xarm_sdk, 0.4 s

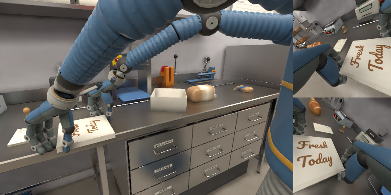R 969 -45 927, 2 -1 -100, 100 0 2, 44, tips 25 40 198, 36 112 200, 7 108 199, -22 106 194. L 970 242 926, 2 1 -100, -100 0 -2, 46, tips 24 -39 198, 36 -112 199, 7 -111 199, -22 -107 194. Camera 470 624 1274, 32 -90 -30, -95 -32 -2
right.set_servo_cartesian([969.3, -44.9, 927.4, 179.1, 0.4, 89.9])
right.set_gripper_position(244)
right.move_thumb(24.9, 40.1, 197.6)
right.move_index(36.2, 112.1, 199.5)
right.move_middle(7.2, 107.9, 199.1)
right.move_ring(-21.7, 106.4, 193.7)
left.set_servo_cartesian([969.9, 242.4, 925.5, -179.1, 0.4, -89.8])
left.set_gripper_position(255)
left.move_thumb(23.7, -39.4, 197.5)
left.move_index(36.0, -111.9, 199.5)
left.move_middle(7.4, -110.7, 199.1)
left.move_ring(-21.6, -107.3, 193.6)

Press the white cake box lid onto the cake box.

right.set_servo_cartesian([944.5, -68.8, 980.6, 178.8, 0.3, 88.0])
right.set_gripper_position(161)
right.move_thumb(28.0, 46.4, 196.8)
right.move_index(37.3, 107.5, 198.9)
right.move_middle(7.2, 107.8, 199.2)
right.move_ring(-21.7, 106.3, 193.7)
left.set_servo_cartesian([955.2, 207.3, 978.7, -178.9, 0.0, -92.1])
left.set_gripper_position(172)
left.move_thumb(28.6, -46.0, 196.6)
left.move_index(36.7, -107.5, 199.4)
left.move_middle(7.4, -110.6, 199.1)
left.move_ring(-21.7, -107.2, 193.6)
